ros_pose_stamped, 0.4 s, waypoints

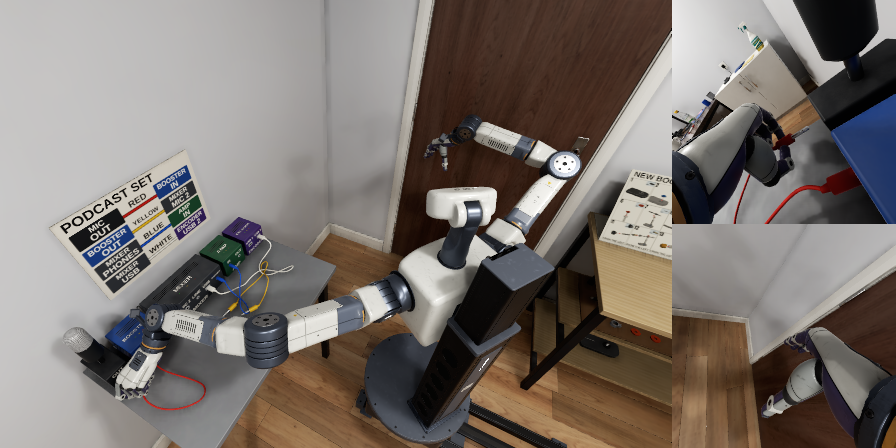R 517 -340 232, 0 0 -100, 100 0 0, 96, tips 15 -12 123, 21 106 124, 4 106 125, -13 107 122, -28 104 102. L 192 894 36, -13 19 -97, 58 -78 -23, 1, tips 18 -35 105, 18 -58 107, 7 -45 63, -10 -42 56, -22 -42 51. Base. Camera -331 564 939, 66 -33 -68, -45 -89 0
right_pose: {position: {x: 0.5169, y: -0.3404, z: 0.2323}, orientation: {x: -0.707, y: -0.708, z: 0.001, w: 0.000}}
right_gripper: {position: 0.0960}
right_thumb: {thumb_x: 0.0149, thumb_y: -0.0119, thumb_z: 0.1231}
right_index: {index_x: 0.0211, index_y: 0.1056, index_z: 0.1242}
right_middle: {middle_x: 0.0039, middle_y: 0.1062, middle_z: 0.1253}
right_ring: {ring_x: -0.0125, ring_y: 0.1067, ring_z: 0.1216}
right_little: {little_x: -0.0281, little_y: 0.1044, little_z: 0.1022}
left_pose: {position: {x: 0.1917, y: 0.8938, z: 0.0355}, orientation: {x: -0.944, y: -0.310, z: 0.033, w: 0.109}}
left_gripper: {position: 0.0014}
left_thumb: {thumb_x: 0.0177, thumb_y: -0.0348, thumb_z: 0.1054}
left_index: {index_x: 0.0184, index_y: -0.0578, index_z: 0.1074}
left_middle: {middle_x: 0.0066, middle_y: -0.0446, middle_z: 0.0626}
left_ring: {ring_x: -0.0098, ring_y: -0.0424, ring_z: 0.0559}
left_little: {little_x: -0.0221, little_y: -0.0419, little_z: 0.0506}
base: {forward: 0.0000, left: 0.0000, turn_left: 0.000}

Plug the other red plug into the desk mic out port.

right_pose: {position: {x: 0.5167, y: -0.3406, z: 0.2323}, orientation: {x: -0.707, y: -0.708, z: 0.000, w: 0.001}}
left_pose: {position: {x: 0.1968, y: 0.8981, z: 0.0349}, orientation: {x: -0.944, y: -0.309, z: 0.032, w: 0.109}}
left_gripper: {position: 0.0000}
left_thumb: {thumb_x: 0.0199, thumb_y: -0.0503, thumb_z: 0.0970}
left_index: {index_x: 0.0224, index_y: -0.0418, index_z: 0.0966}
left_middle: {middle_x: 0.0066, middle_y: -0.0446, middle_z: 0.0625}
left_ring: {ring_x: -0.0099, ring_y: -0.0426, ring_z: 0.0556}
left_little: {little_x: -0.0218, little_y: -0.0419, little_z: 0.0506}
base: {forward: 0.0001, left: 0.0000, turn_left: 0.000}
